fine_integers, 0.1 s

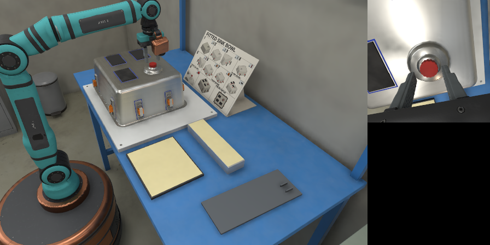R 587 -172 233, 0 0 -100, 96 -29 0, 45. Base. Camera -126 -1105 794, 55 56 -63, 71 -70 0
58668,-17176,23315,25253,18660,1,4496,0,0,0

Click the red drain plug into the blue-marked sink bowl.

58715,-17166,24293,25259,18666,-19,4496,5,-1,2
